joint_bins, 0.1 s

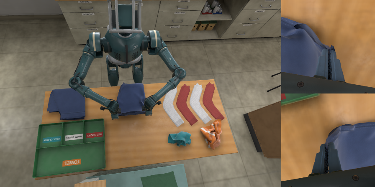R joints 80 28 -83 84 -99 91 -35, 517 -119 138, 0 0 -100, -100 0 0, 4. L joints 86 29 -92 85 -93 85 -35, 515 124 135, 0 0 -100, 100 -1 0, 3. Torso joints 413. Base. Camera 836 -60 1323, -37 12 -92, 12 99 8

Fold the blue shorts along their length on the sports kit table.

130 132 129 137 130 131 133 1 130 132 129 137 129 131 133 12 128 128 128 128
